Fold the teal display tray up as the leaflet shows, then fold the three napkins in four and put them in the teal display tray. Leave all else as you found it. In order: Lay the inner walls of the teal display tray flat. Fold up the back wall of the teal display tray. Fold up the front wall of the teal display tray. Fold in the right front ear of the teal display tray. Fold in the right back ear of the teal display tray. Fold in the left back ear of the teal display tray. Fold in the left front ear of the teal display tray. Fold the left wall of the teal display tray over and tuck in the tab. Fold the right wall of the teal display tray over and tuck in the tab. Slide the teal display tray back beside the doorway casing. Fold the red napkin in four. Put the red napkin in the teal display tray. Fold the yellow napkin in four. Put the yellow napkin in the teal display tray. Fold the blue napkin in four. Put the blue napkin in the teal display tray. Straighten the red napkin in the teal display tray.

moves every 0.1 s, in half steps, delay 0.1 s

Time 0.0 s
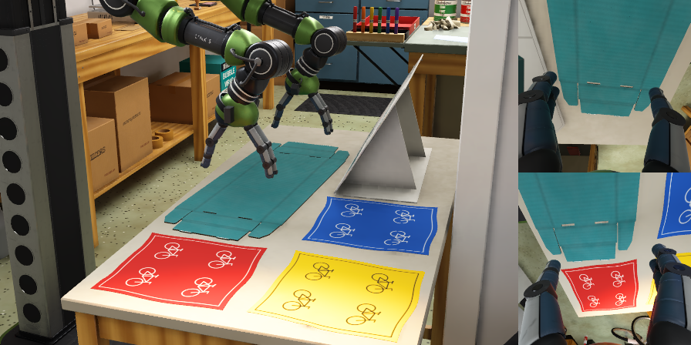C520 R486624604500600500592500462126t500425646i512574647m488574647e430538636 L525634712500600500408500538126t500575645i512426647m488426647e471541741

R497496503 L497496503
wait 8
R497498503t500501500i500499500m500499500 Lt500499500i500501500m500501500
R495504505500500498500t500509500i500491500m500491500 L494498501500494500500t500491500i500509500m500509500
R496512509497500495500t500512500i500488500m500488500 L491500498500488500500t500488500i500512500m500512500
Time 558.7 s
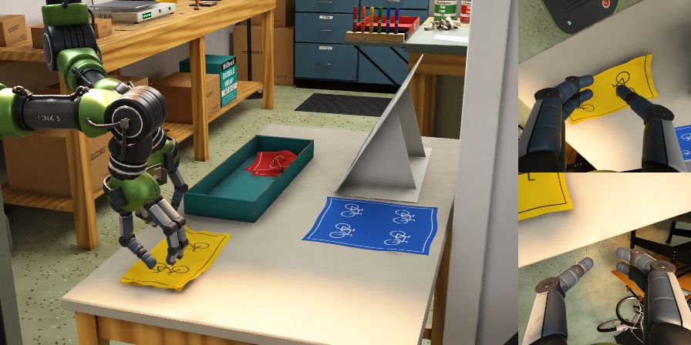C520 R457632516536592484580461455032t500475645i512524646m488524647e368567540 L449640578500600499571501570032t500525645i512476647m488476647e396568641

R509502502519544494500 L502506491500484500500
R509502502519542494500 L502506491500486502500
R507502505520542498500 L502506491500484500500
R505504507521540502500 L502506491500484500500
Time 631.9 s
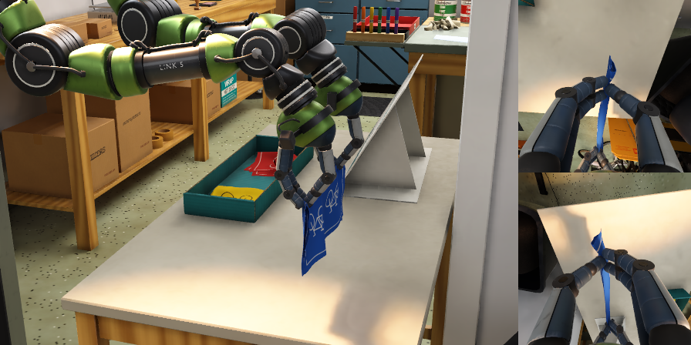C520 R514608519499600501406499534000t500493646i512505648m488505647e413555539 L531608562499600501594502466000t500509646i512496647m488497647e443553617

R486506511 L488508510
R474516515 L474516515
R463526519 L462524517
R461526519 L459524518
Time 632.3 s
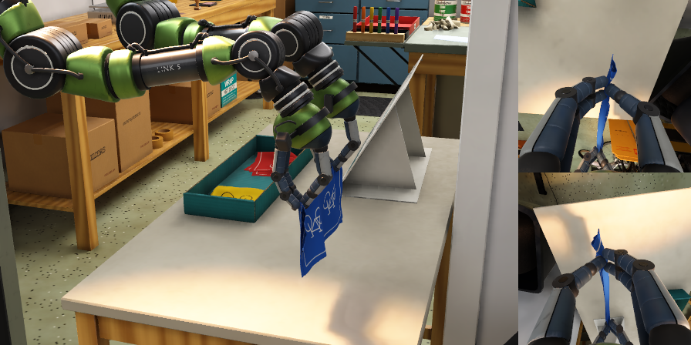C520 R512610521499600500406499534000t500493646i512505648m488505647e411557539 L529610564499600501594502466000t500509646i512496647m488497647e441554618

R461526521500500498500 L459526520
R464526523 L461526521500500498500
R465526523 L463526521
R467526522500498500500 L461526521
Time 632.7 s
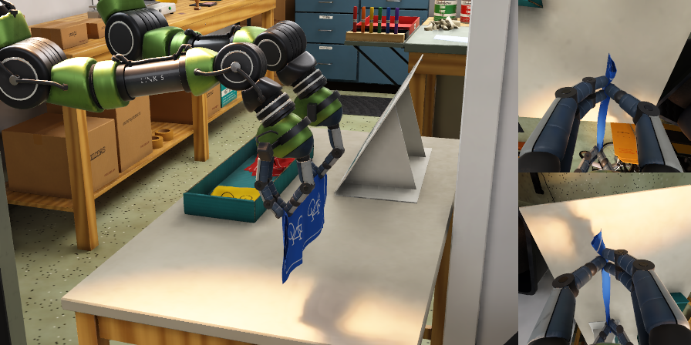C520 R505615525499600500406499534000t500493646i512505648m488505647e403562541 L521615568500600500594501466000t500509646i512496647m488497647e433561623

R465526521 L461528519500498500500
R463528521 L461528519
R463526521500500498500 L461526519
R465528521 L461526519
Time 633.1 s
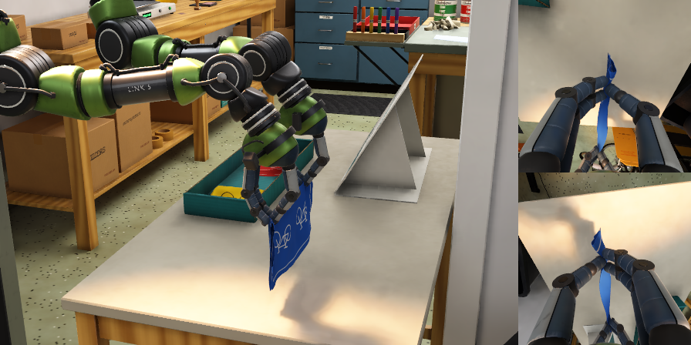C520 R500619528499600500406499533000t500493646i512505648m488505647e398565543 L516619571500600500594501467000t500509646i512496647m488497647e429564626

R464528517500500498500 L460526517500500498500
R464528515 L462526517
R464530513500500498500 L464526515497500496500
R464528513499500496500 L464526515
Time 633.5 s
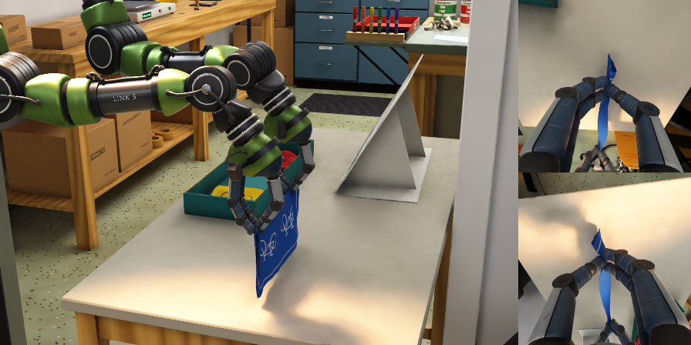C520 R495624530500600500406500533000t500493646i512505648m488505647e392568544 L509624573500600500594500467000t500509646i512496647m488497647e423567630

R458528516497500494500 L460524515497500496500
R455522518497500492500 L457522518499500494500
R453522519497500492500 L451524519499500492500
R453520519499500492500 L449524520496500491500
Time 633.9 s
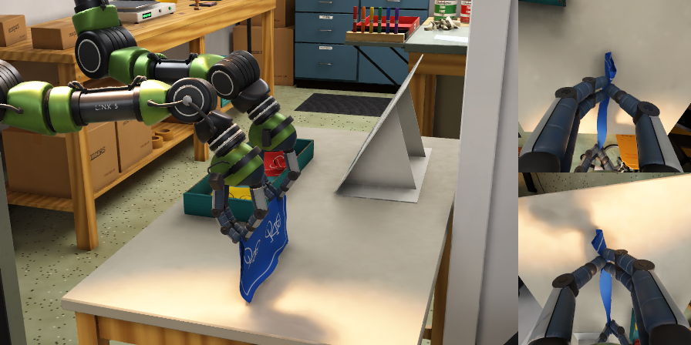C520 R488629533504600499406504533000t500493646i512505648m488505647e384571545 L503628576503600499594497467000t500509646i512496647m488497647e416570634

R452516517497500492500 L451520519497500492500
R450512517497500494500 L455514518497500492500
R452508517497500494500 L456510516499500494500
R452508517499500494500 L456508516499500494500
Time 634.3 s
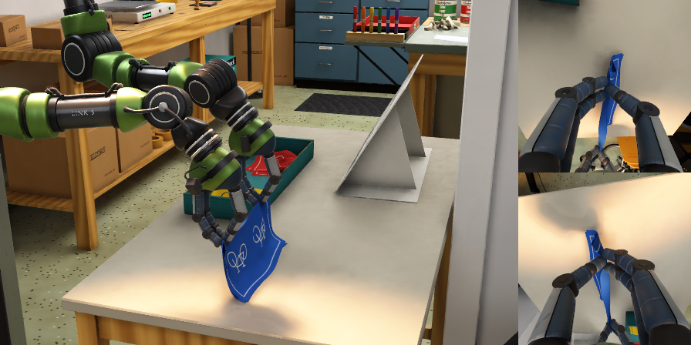C520 R480632536508600497406508533000t500493646i512505648m488505647e374573547 L495632579508600497594492467000t500509646i512496647m488497647e407573640

R452508517499500492500 L456508516497500494500
R452508515499500492500 L454508516497500492500
R452508515497500492500 L452508517497500492500
R454508516497500494500 L452508515497500492500
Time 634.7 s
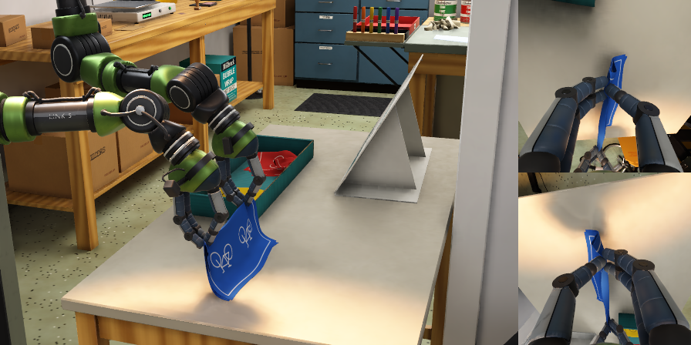C520 R471634538513599496407514533000t500493646i512505648m488505647e361575547 L486633582512599496593487467000t500509646i512496647m488497647e398575647

R454510516497500494500 L454508516497500494500
R454510516497500494500 L456510516499500494500
R454514516496500491500 L456516516496500491500
R457520518496500489500 L456522516496500489500
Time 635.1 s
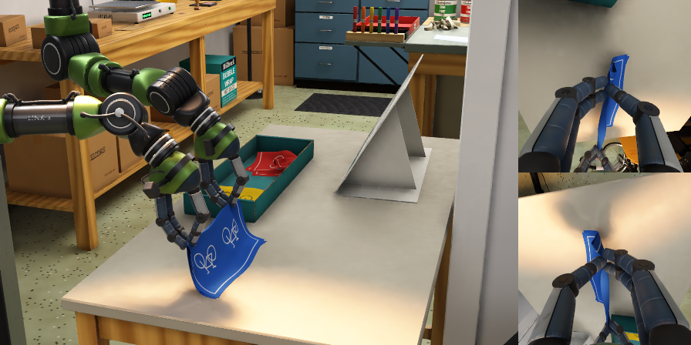C520 R463635541516598494407518533000t500493646i512505648m488505647e352575547 L479635584517598494593483467000t500509646i512496647m488497647e391575653

R457526518495498485500 L456528516495500485500
R459528518495500485500 L458528516495500485500
R458528516495500485500 L458530516493500485500
R460528515495500485500 L458530516493500485500
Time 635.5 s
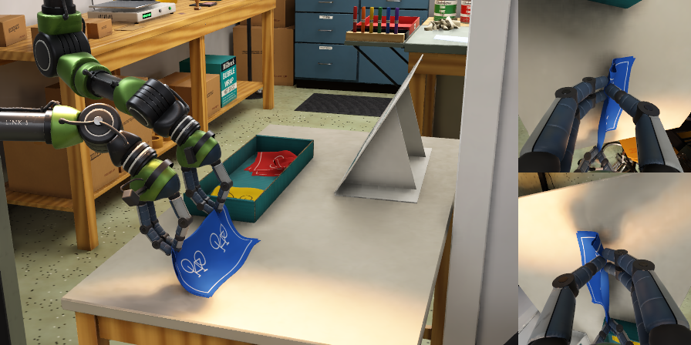C520 R456640544525596491409527532000t500493646i512505648m488505647e342574546 L472640587525596491591473468000t500509646i512496647m488497647e385574660

R458528516495500483500 L458530516493500485500
R458530514495500483500 L458530516495500483500
R456530514495500485500 L458530516495502483500
R456528514493500485500 L458530514495502485500
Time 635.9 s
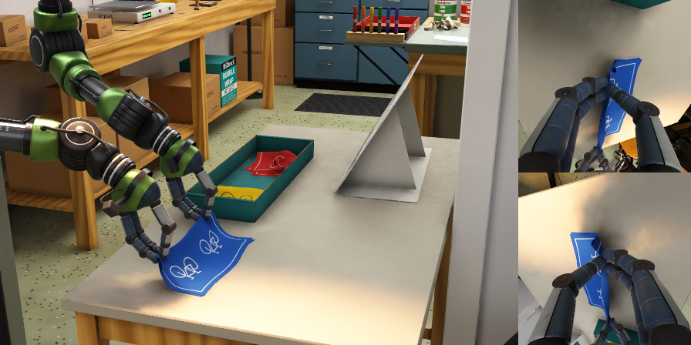C520 R450645546534593488412536531000t500493646i512505648m488505647e334572543 L465645589534593488588464469000t500509646i512496647m488497647e381573667

R460524513496500487500 L462524513494500487500
R464522513496500489500 L466520512494500491500
R470518512496500491500 L468516512496500491500
R470516512496500491500 L468516512496500491500
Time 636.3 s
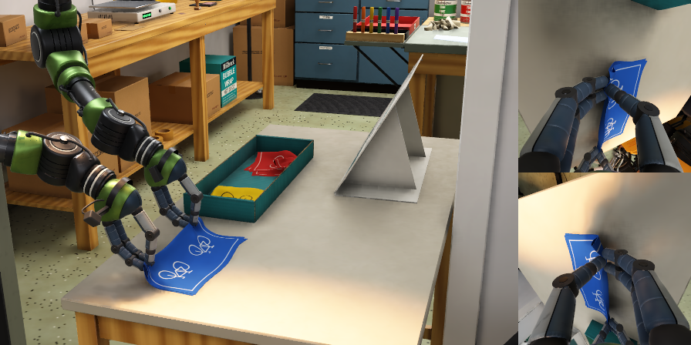C520 R443649548541590485415543530000t500493646i512505648m488505647e330571540 L459649591541590486585457470000t500509646i512496647m488497647e380572672

R470516512496500491500 L468516512496500491500
R470514512499500492500 L472514511497500492500
R477510508499500494500 L479508508
R489504504
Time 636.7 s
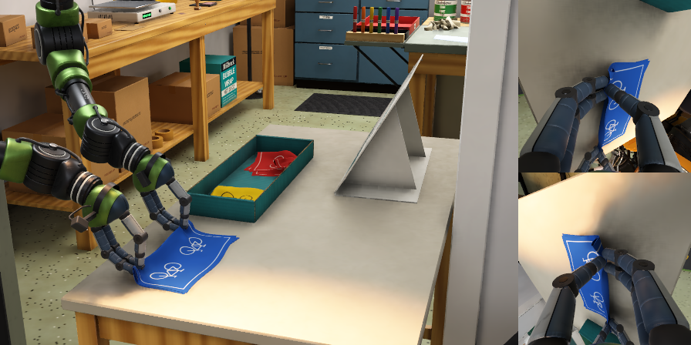C520 R439651550545588484417548529000t500493646i512505648m488505647e328570536 L454651593545588484583452471000t500509646i512496647m488497647e381571676

L496500501500500498500
hold
hold
hold
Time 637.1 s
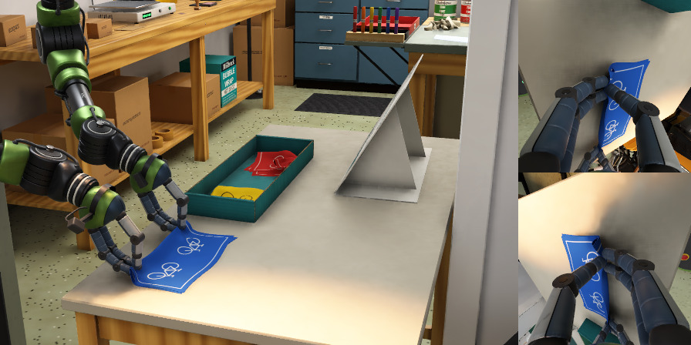C520 R438652550546588484418548529000t500493646i512505648m488505647e328570536 L454652593546587484582451471000t500509646i512496647m488497647e381571676

R496500501501500506500 L496500501503500506500t500492497i500505497
R494502503504500511500t500502498i500499498m500499498 L492502501504500511500t500498498i500499498m500501498
R491504504505500515500t500491499i500510499m500510499 L490502502505500515500t500508500i500488500m500488500
R491504504505500515500t500483499i500518499m500518499 L491502504505500517500t500516500i500481500m500480499
R492502501505500517500t500482500i500518500m500518500 L492500503507500517500t500516501i500482501m500480500
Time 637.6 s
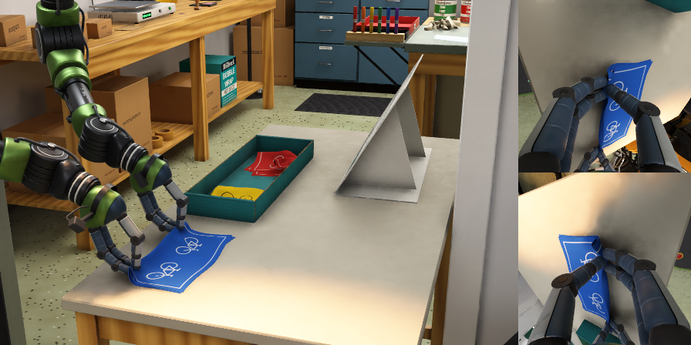C520 R437652550540591486415542530002t500490645i512509646m488509646e328570537 L453652593540591486585458470003t500512645i512491646m488493647e381571676

R498498500507500517500m500512500 L496498503507500517500t500510500m500487500
R500496500508500519500t500495500 L498496500508500519500i500495500
R500496500508500519500i500502500 L500496500506500519500
R496496503508500523500 L496496501508500523500
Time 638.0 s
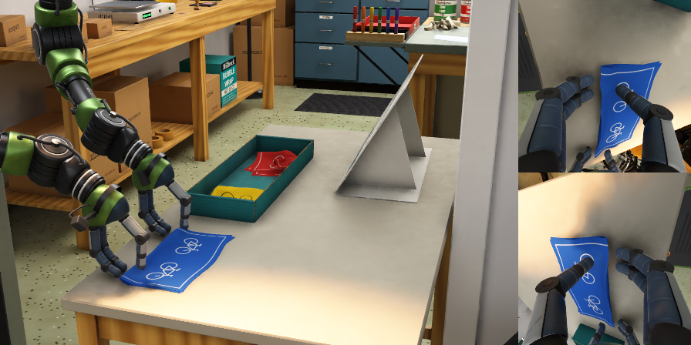C520 R436652550532594489411533532032t500475645i512524647m488523646e328570538 L452652594532594489589467468031t500525645i512477647m488477647e380571675

R491498504509500525500 L491500504508500523500
R485500507508498521500 L483500507508500521500
R479500510507498515500 L479502510505500517500
R476498513504500511500 L477500510504500511500
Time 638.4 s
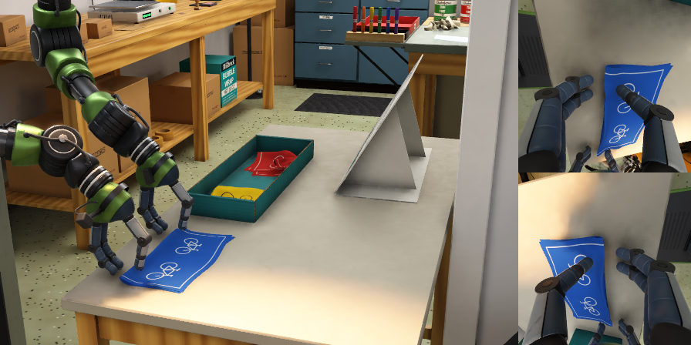C520 R435652551519598493408520533032t500475645i512524647m488524646e330571541 L450652594519598493592480467032t500525645i512476647m488476647e380572672

R474496511 L475498511503500508500
R474490511501500506500 L474492511503500506500
R475484509503500506500 L476484513503500506500
R479472508503500508500 L479472510503500508500
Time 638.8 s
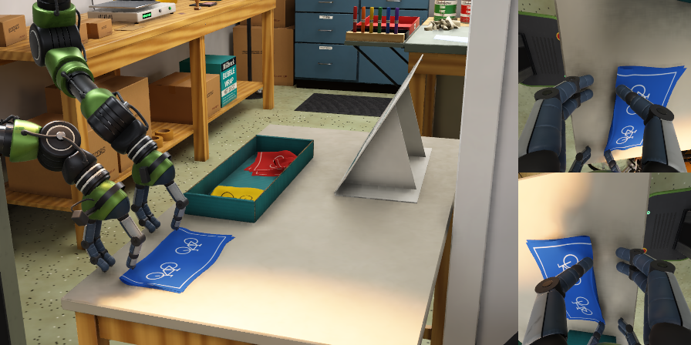C520 R431652553513599495407514533032t500475645i512524647m488524646e329570540 L446652596513599495593486467032t500525645i512476647m488476647e379571673

R485460507504500509500 L485460507504500509500
R489452506504500511500 L487452504504500511500
R491452504504500511500 L489454504504500511500
R492466501 L490466502
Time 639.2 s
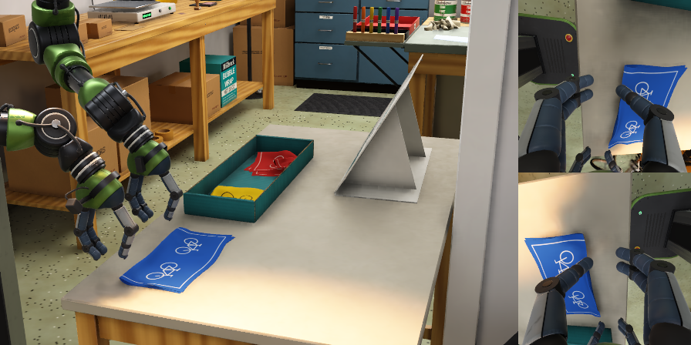C520 R428645554508600497406508533032t500475645i512524647m488524646e326569539 L443645598507600498594492467032t500525645i512476647m488476647e377570676

R494482501
hold
hold
L500500500
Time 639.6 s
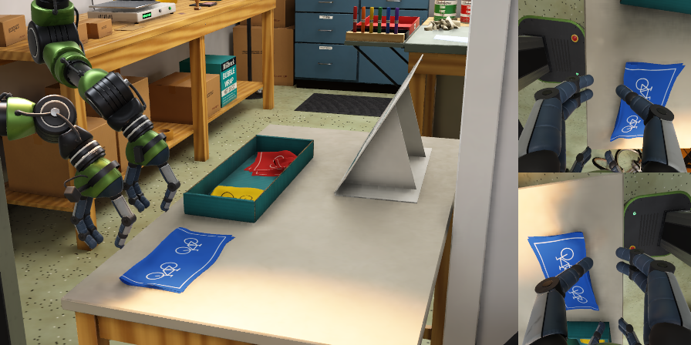C520 R427641554505600498406505533032t500475645i512524647m488524646e326569539 L442642598505600499594495467032t500525645i512476647m488476647e377570676

hold
hold
R500500500 L500500500
R502500498 L502500500
hold
L500500500
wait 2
R499496496500506500500 L500498500500498500500
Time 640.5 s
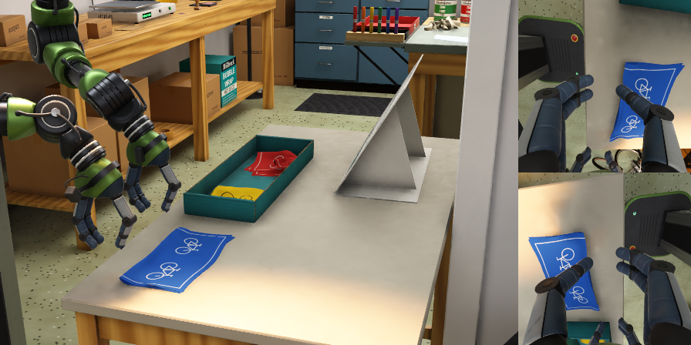C520 R427642554505600498406505533032t500475645i512524647m488524646e326569539 L442642598505600499594495467032t500525645i512476647m488476647e377570676

R502494489502514498500 L500498498500494500500
R507488480501528496500 L501494496500490500500
R509486474501538496500 L502494491500486500500
R512482467501544494500 L504492491500484502500
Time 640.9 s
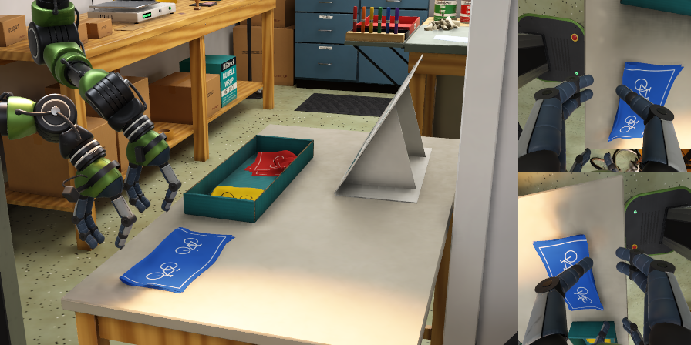C520 R427641552506600499409506540032t500475645i512524647m488524646e326569540 L442642597505600499595495469032t500525645i512476647m488476647e378571675

R512482465501546494500 L504494491500482502500
R514482465501548494500 L502494491500482502500
R514482465501548494500 L502494491500482502500
R512482463501548494500 L502494489500482500500
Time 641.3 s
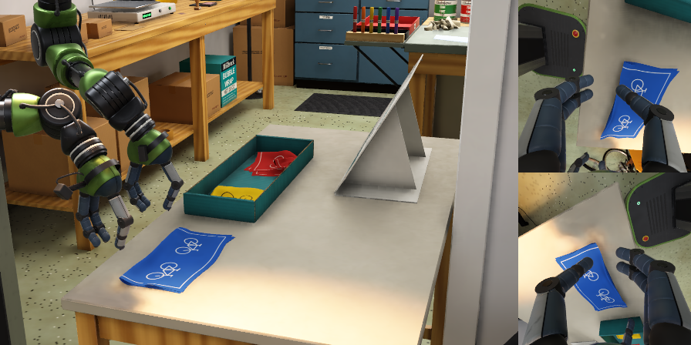C520 R430638547509600498423508563032t500475645i512524647m488524646e328570541 L443641596504600499598496479032t500525645i512476647m488476647e380571673

R510482464501548494500 L504492489500482500500
R512482465501548494500 L502492489500484502500
R514484465502546491500 L502492491500484502500
R517488469504546489500 L502494491500482502500
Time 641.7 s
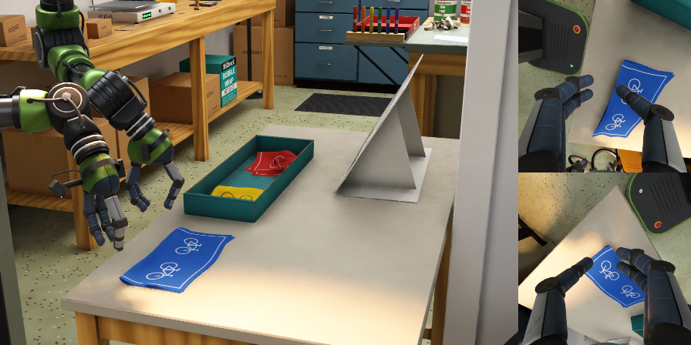C520 R433634539512599496447510584032t500475645i512524647m488524646e332572544 L444639594503600500600497491032t500525645i512476647m488476647e383572670

R519492472504546487500 L504494491500482500500
R522494474506546487500 L502494491500482502500
R522494474506544487500 L502494491500482502500
R522494476505544485500 L502494491500482502500
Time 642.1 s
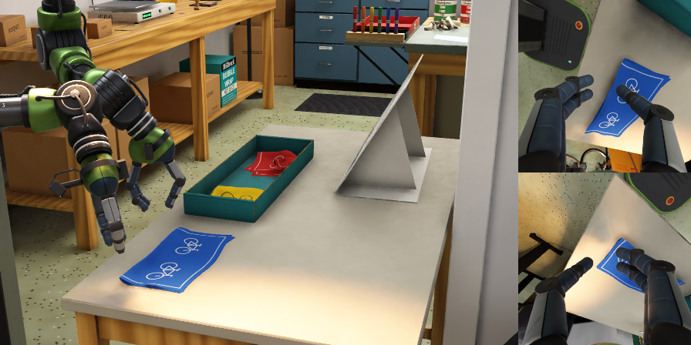C520 R436633534518598495473510596032t500475645i512524647m488524646e336573545 L445638592502600500600498501032t500525645i512476647m488476647e384573667

R522494476505544485500 L502494491500482500500
R522494476505546485500 L502494491500482500500
R522494476506546487500 L502492491500482502500
R520494478506546487500 L502492491500484502500
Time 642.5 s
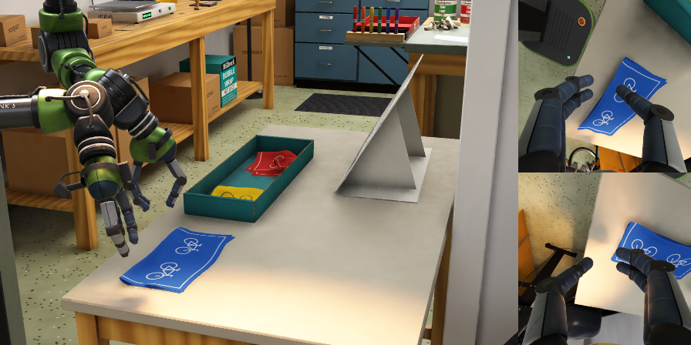C520 R441632530525596493500507600032t500475645i512524647m488524646e341574546 L445638591502600500599498512032t500525645i512476647m488476647e386574664

R520494478505546485500 L502494491500484502500
R520496478505544485500 L502494491500484502500
R520496478505544485500 L502494489500482502500
R518496478510544486500 L502496489500482502500
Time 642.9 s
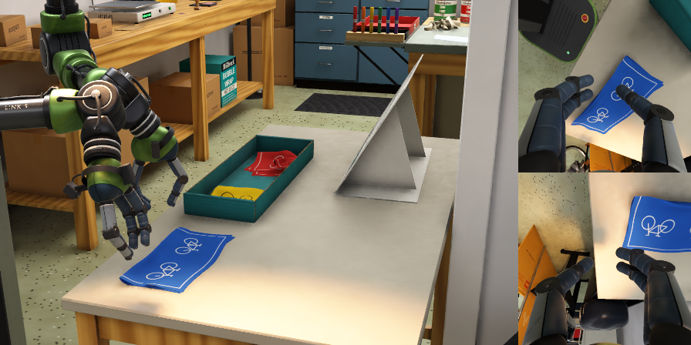C520 R444631526531595489524503597032t500475645i512524647m488524646e345574547 L446637589501600500598499521032t500525645i512476647m488476647e388574661

R515496481512544488500 L502498489500482500500
R513498483514544487500 L502500489500482500500
R510500488516544489500 L502502489500482500500
R510498488516544489500 L500502490500482500500
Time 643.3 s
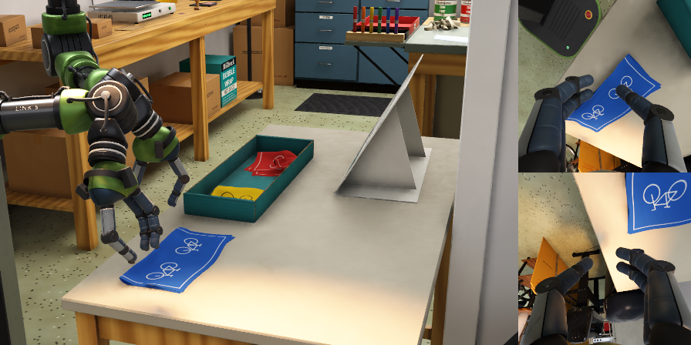C520 R448631523535593487549494587032t500475645i512524647m488524646e350575547 L447636587500600500595500531032t500525645i512476647m488476647e390575658

R508498488516542489500 L500504490500482500500
R510498488516542487500 L500504490500482500500
R510500488516542487500 L502506489500482500500
R510500488516544487500 L502504489498482500500
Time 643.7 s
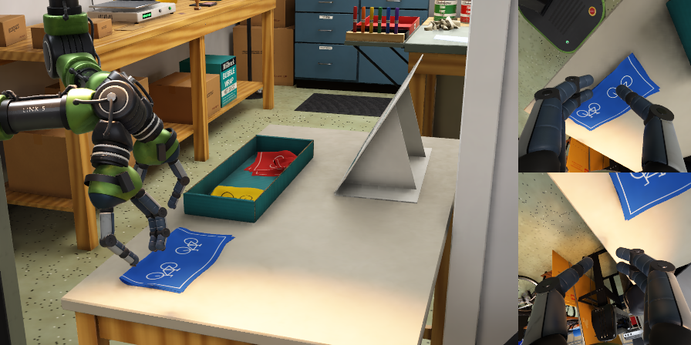C520 R450631520538591486571481568032t500475645i512524647m488524646e355575547 L447637585500600500590500543032t500525645i512476647m488476647e392575653

R510500488516544489500 L502506489500482500500
R508498488516544489500 L502506489500484500500
R508498488516542489500 L502506487500484500500
R508498488516542487500 L502506489500482500500
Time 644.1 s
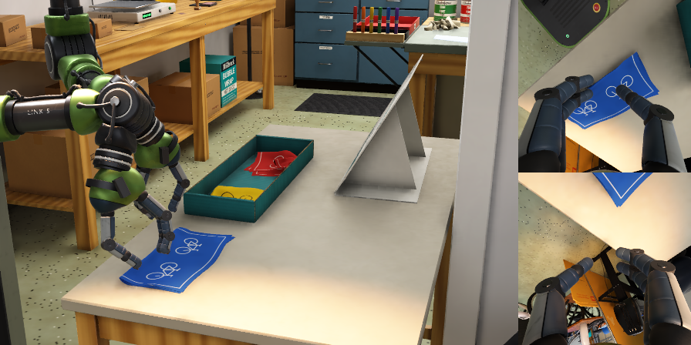C520 R452631518541590485583471548032t500475645i512524647m488524646e358575547 L448638583500600500586500551032t500525645i512476647m488476647e393575651

R510500488516544487500 L502504489500482500500
R510500490516544489500 L502504489500482500500
R511500492519544491500 L500504490500482500500
R509500496519542492500 L500506490500482500500
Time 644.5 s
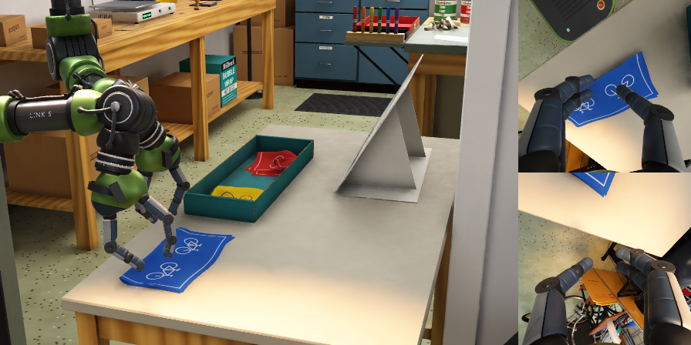C520 R453631516543589482589461522032t500475645i512524647m488524646e361575547 L448639581500600500580500559032t500525645i512476647m488476647e395575647

R510502498519542494500 L502506489498482500500
R508502501520542496500 L502506489498482500500
R509502502522544496500 L502504489500482500500
R509502502522544496500 L502504489500484500500
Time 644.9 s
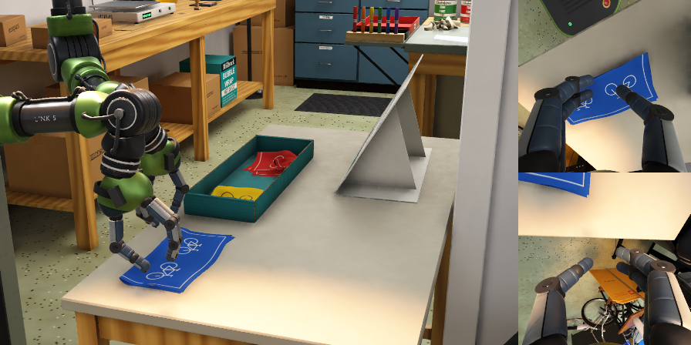C520 R456632515541589482590457491032t500475645i512524647m488524646e365574545 L449641579500600499573501569032t500525645i512476647m488476647e397574643

R509504502521544494500 L502506489500484500500
R506504501522542496500 L502506489500484500500
R508502501519542494500 L504506489500482500500
R508502501520542496500 L502504489500482500500
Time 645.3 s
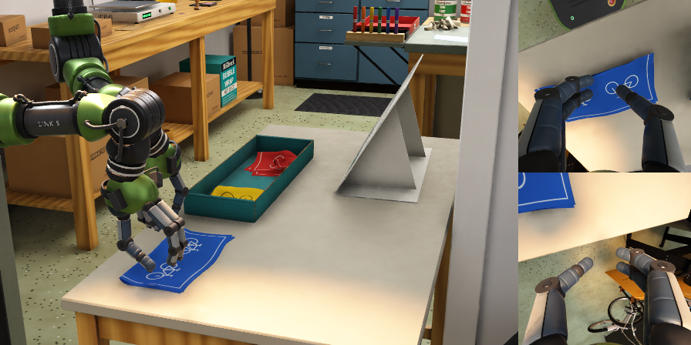C520 R457633516539590483584457466032t500475645i512524647m488524646e367574544 L450642577500600499566501575032t500525645i512476647m488476647e399574640

R507502503520542496500 L502506489500482500500
R507502505521542494500 L502504489500482500500
R507502505521542494500 L502506491500482500500
R505502505522542500500 L502504491498482500500
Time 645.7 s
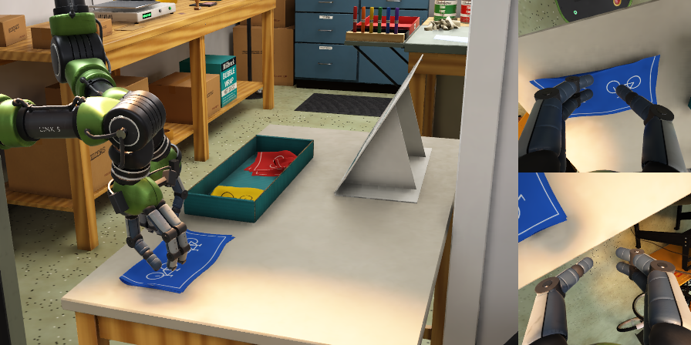C520 R459633516537592484569462438032t500475645i512524647m488524646e369574543 L450643575500600500557500582032t500525645i512476647m488476647e401573636

R503502508523542504500 L501506492498482500500
R502504510524540508500 L501506492500482500500
R502504512522540510500 L502506489500482500500
R501504514525540512500 L502506487500482500500
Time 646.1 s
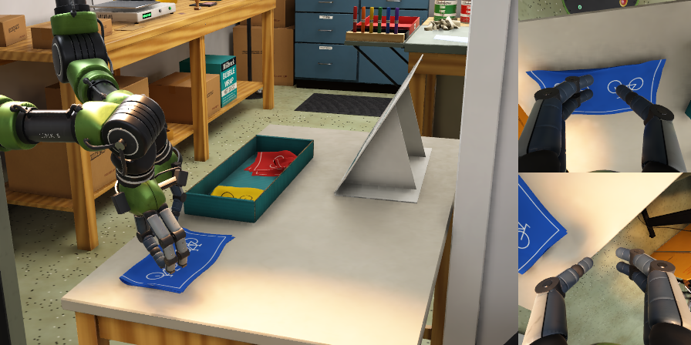C520 R459634517532594488554471421032t500475645i512524647m488524646e371573542 L451644574500600499549501587032t500525645i512476647m488476647e402573634

R501502514525540512500 L502506487500482500500
R500504512525540512500 L500506488500484500500
R498504513524540510500 L500504490500484500500
R499504514524540510500 L499504494500486502500
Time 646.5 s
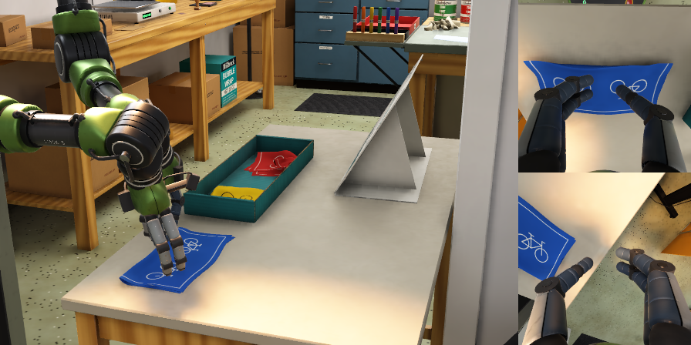C520 R459635519522597495534487407032t500475645i512524647m488524646e374573540 L451645571500600499539501592032t500525645i512476647m488476647e404572630

R499502516522540510500 L501504496498490500500
R498504523523540512500 L502506498498494500500
R497504529521540513500 L500510500
R498504531521540513500 L498514502
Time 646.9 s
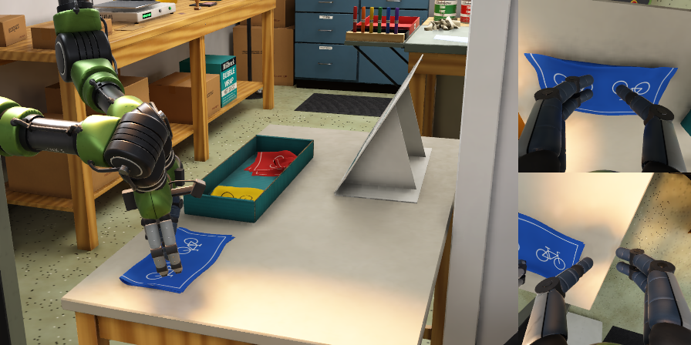C520 R459636522514599505508504400032t500475645i512524647m488524646e375573539 L452647570499600499533501595032t500525645i512476647m488476647e406571628

R498504531521540513500 L498518502
R498504531521540513500 L498522502
R497506529521538513500 L500524500
R498504525516532509500 L500526500
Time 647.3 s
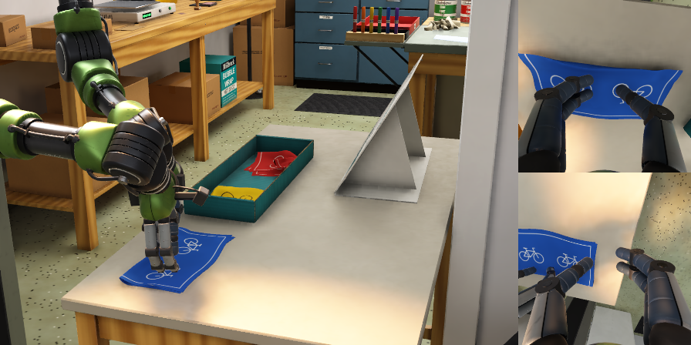C520 R459637527509599513486514402032t500475645i512524647m488524646e374573539 L452649570499600499532501595032t500525645i512476647m488476647e406571627

R499502518512524508500 L500524502
R498500511507514505500 L500520502
L498514502
hold
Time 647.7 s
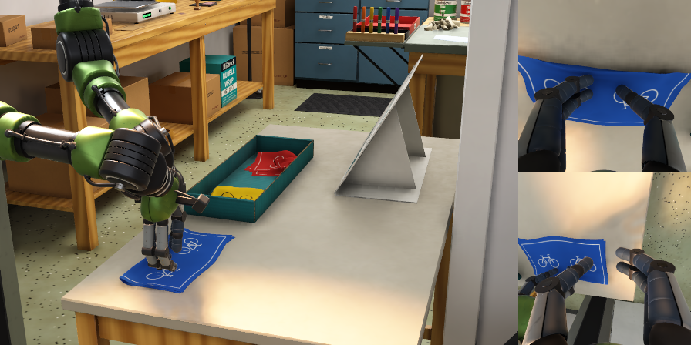C520 R459638531506598520470521407032t500475645i512524647m488524646e373573540 L452654570499600499532501595032t500525645i512476647m488476647e407570625

R498500502
hold
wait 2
Lt500497501i500504500m500505500
Lt500496500i500505500
